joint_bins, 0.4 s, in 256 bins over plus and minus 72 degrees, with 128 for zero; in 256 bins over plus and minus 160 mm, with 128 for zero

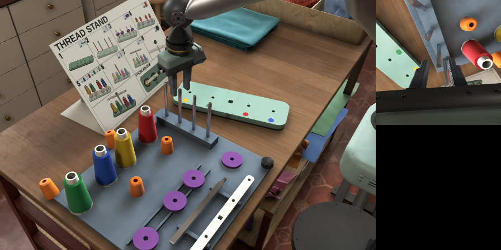R joints -31 43 3 68 -2 69 49, 577 339 162, -1 0 -100, 26 96 0, 34. Torso joints 480. Base. Camera 98 969 762, 43 -60 -68, -81 -59 1

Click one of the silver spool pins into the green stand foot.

128 131 128 132 128 122 128 79 128 128 128 128
